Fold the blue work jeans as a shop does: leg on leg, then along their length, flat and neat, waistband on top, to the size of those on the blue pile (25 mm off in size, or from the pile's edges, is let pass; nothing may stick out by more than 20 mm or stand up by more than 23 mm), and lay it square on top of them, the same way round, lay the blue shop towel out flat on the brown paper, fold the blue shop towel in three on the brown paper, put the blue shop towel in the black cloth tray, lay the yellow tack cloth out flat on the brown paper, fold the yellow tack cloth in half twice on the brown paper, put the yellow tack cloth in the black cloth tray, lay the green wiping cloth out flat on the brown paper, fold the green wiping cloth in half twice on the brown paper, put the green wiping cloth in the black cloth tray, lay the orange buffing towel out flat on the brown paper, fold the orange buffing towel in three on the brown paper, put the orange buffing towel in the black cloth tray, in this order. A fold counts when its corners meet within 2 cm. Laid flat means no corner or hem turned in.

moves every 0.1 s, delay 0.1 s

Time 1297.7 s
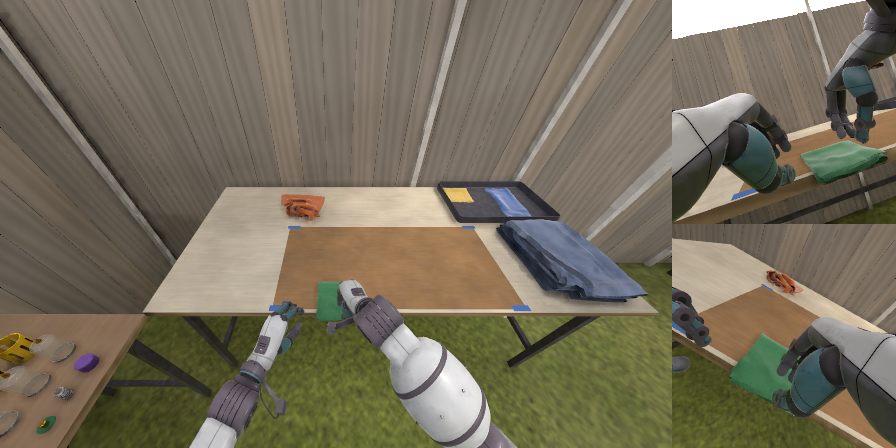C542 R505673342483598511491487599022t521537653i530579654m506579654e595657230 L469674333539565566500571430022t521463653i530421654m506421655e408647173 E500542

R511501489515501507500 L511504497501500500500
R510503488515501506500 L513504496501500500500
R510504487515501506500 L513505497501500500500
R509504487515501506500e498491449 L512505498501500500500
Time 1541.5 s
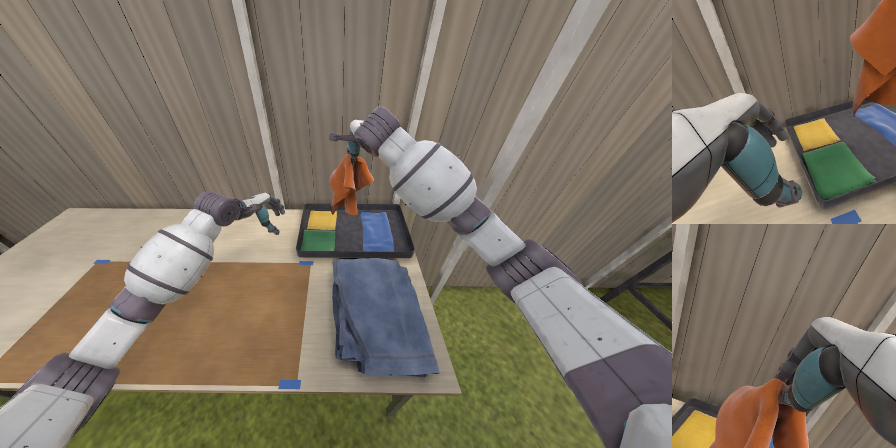C542 R512586435487589543509458590003t515543654i529563655m506567656e598599321 L444640412539591516499517402071t521488653i530397654m506396654e375628277 E500542

hold
hold
hold
hold
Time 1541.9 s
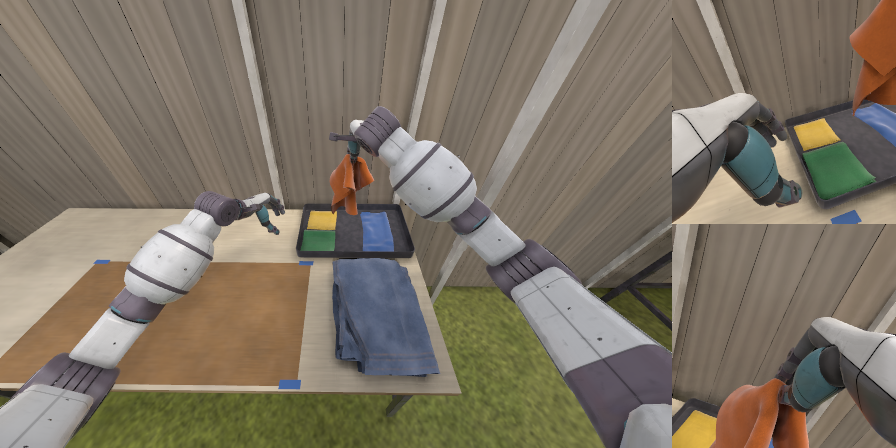C542 R512586435487589543509458590003t515543654i529563655m506567656e598599321 L444640412539591516499517402071t521488653i530397654m506396654e375628277 E500542

hold
hold
hold
hold
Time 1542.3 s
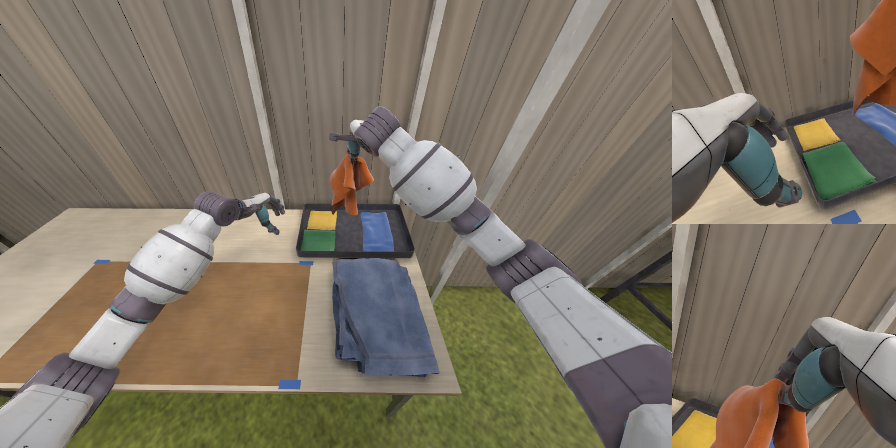C542 R512586435487589543509458590003t515543654i529563655m506567656e598599321 L444640412539591516499517402071t521488653i530397654m506396654e375628277 E500542

hold
hold
hold
hold
B500502500
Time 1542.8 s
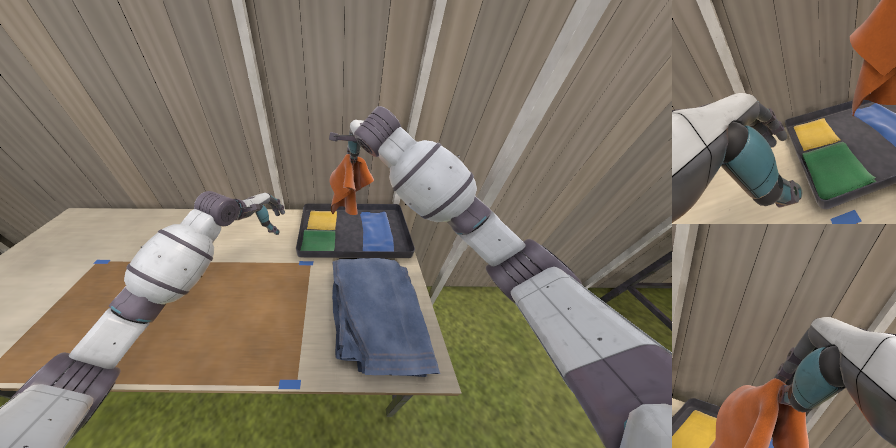C542 R512586435487589543509458590003t515543654i529563655m506567656e598599321 L444640412539591516499517402071t521488653i530397654m506396654e375628277 E500542

B500505500
B500507500
B500510500
B500512500
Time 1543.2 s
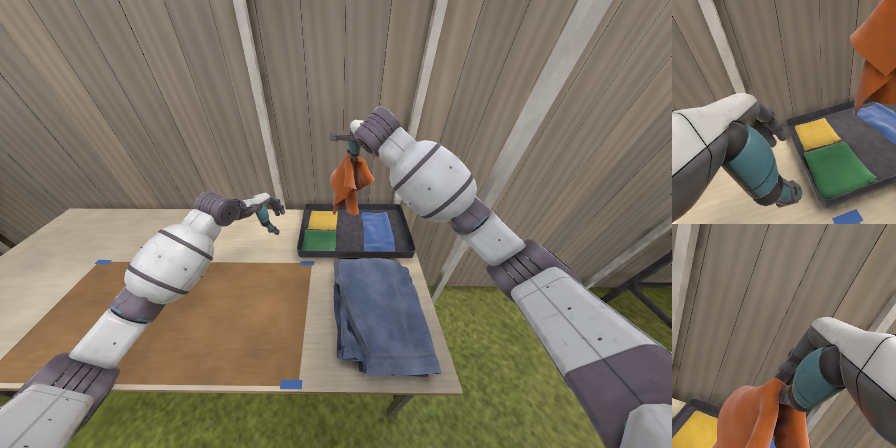C542 R512586435487589543509458590003t515543654i529563655m506567656e598599321 L444640412539591516499517402071t521488653i530397654m506396654e374628277 E500542

B500514500
B500517500
B500519499
B500521499
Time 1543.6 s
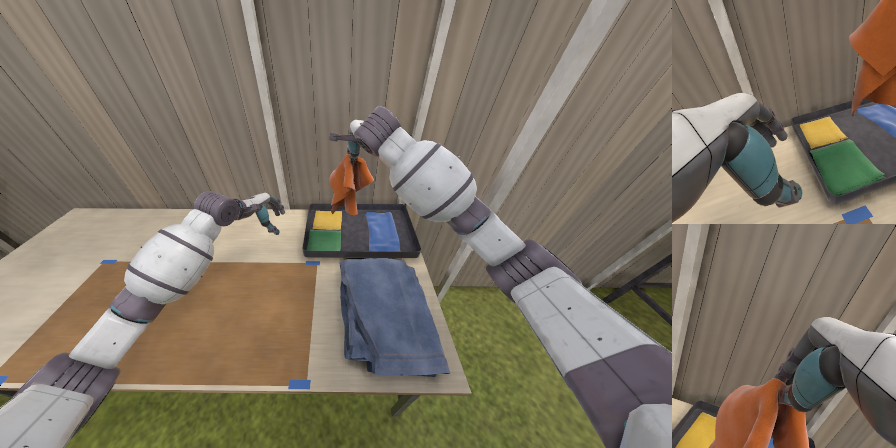C542 R512586435487589543509458590003t515543654i529563655m506567656e598599321 L444640412539591516499517402071t521488653i530397654m506396654e374628277 E500542

B500523500
B500525500
B500527500
B501529500
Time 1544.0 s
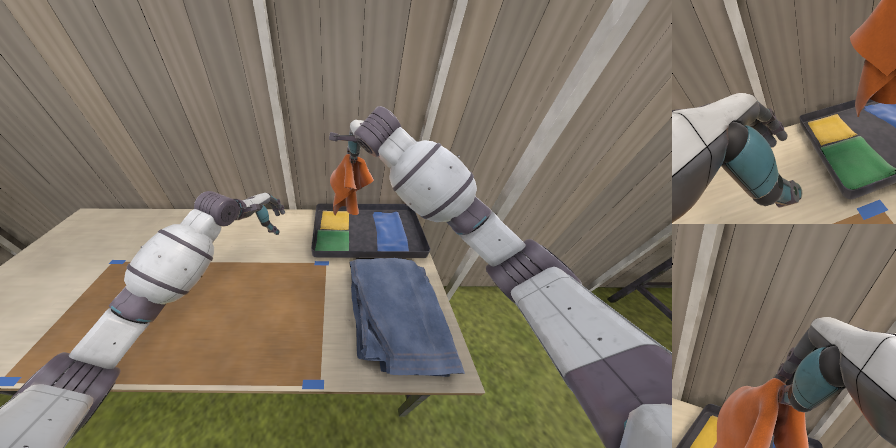C542 R512586435487589543509458590003t515543654i529563655m506567656e598599321 L444640412539591516499517402071t521488653i530397654m506396654e375628277 E500542

B501531499
B500532499
B500533500
B500535500
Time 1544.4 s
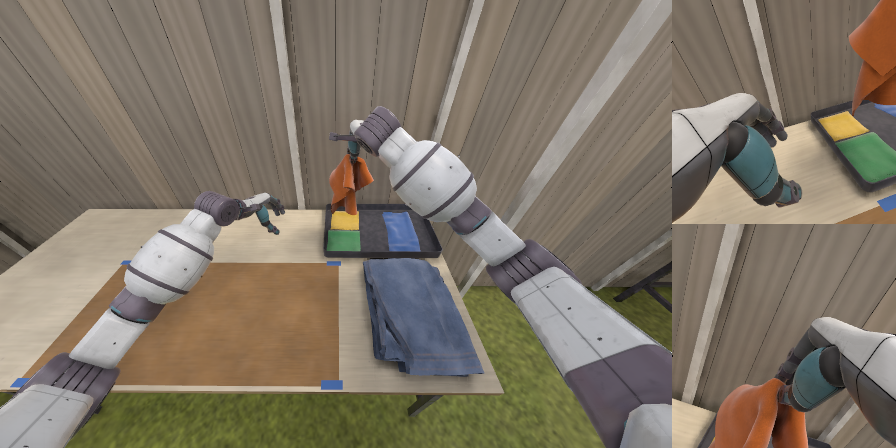C542 R512586435487589543509458590003t515543654i529563655m506567656e598599321 L444640412539591516499517402071t521488653i530397654m506396654e375628277 E500542

B500536499
B500537499
B500538500
B500539500
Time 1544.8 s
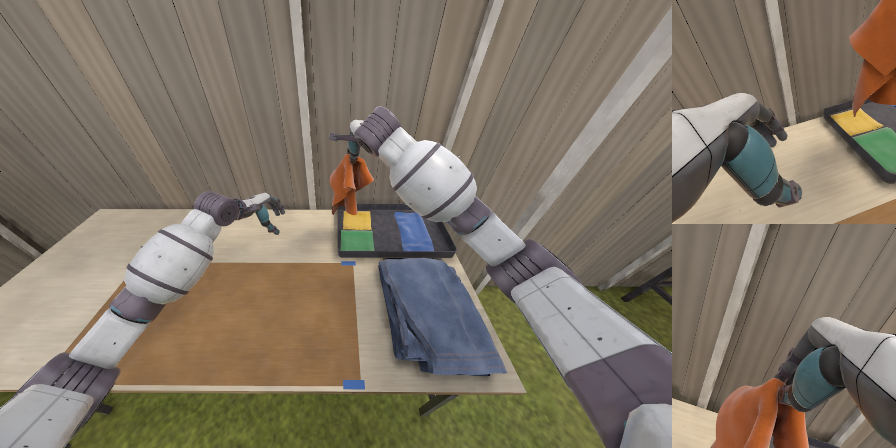C542 R512586435487589543509458590003t515543654i529563655m506567656e598599321 L444640412539591516499517402071t521488653i530397654m506396654e375628277 E500542

L500500500 B501539499
B501539499
B500539499
B500540500
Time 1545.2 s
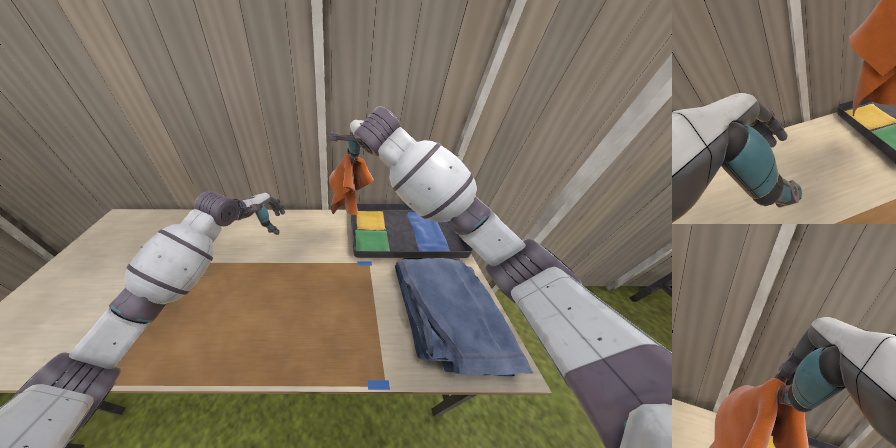C542 R512586435487589543509458590003t515543654i529563655m506567656e598599321 L444640412539591516499518402071t521488653i530397654m506396654e375628277 E500542

B500540500
B500540500
B500539499
B500539499
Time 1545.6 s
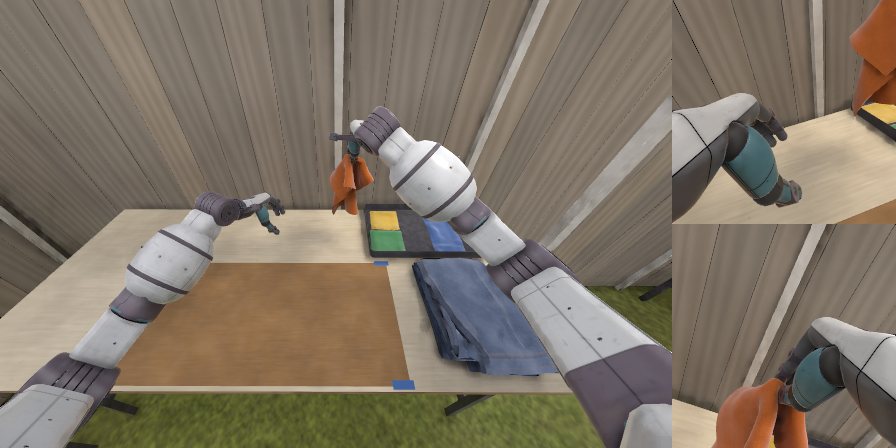C542 R512586435487589543509458590003t515543654i529563655m506567656e598599321 L444640412539591516499518402071t521488653i530397654m506396654e375628277 E500542

B500538499
B501537500
B501536500
B500535500
